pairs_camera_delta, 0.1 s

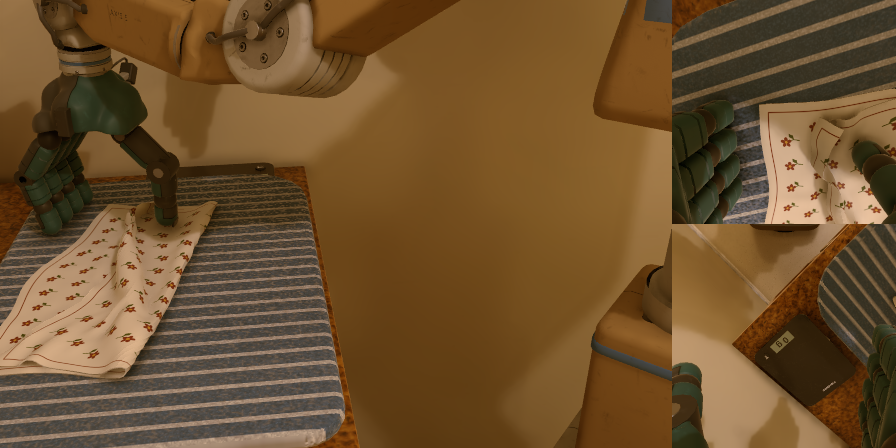R -90 -275 1066, 2 89 46, -62 37 -69, 156, tips 0 -96 181, 43 93 184, 14 93 184, -14 93 184, -43 93 184. L -296 -24 935, -1 88 47, 99 9 -14, 110, tips 0 79 177, 43 -57 184, 14 -57 184, -14 -57 184, -43 -57 184. Camera 515, -1 -89 -46

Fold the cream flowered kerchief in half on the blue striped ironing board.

R: position x=+0 y=+0 z=+0 rotation rx=+0.0 ry=+0.0 rz=+0.0 | L: position x=+1 y=+0 z=+0 rotation rx=+0.0 ry=-0.1 rz=+0.0 grip=-17 thumb thumb_x=+0 thumb_y=-18 thumb_z=+4 index index_x=+0 index_y=+0 index_z=+0 middle middle_x=+0 middle_y=+0 middle_z=+0 ring ring_x=+0 ring_y=+0 ring_z=+0 little little_x=+0 little_y=+0 little_z=+0
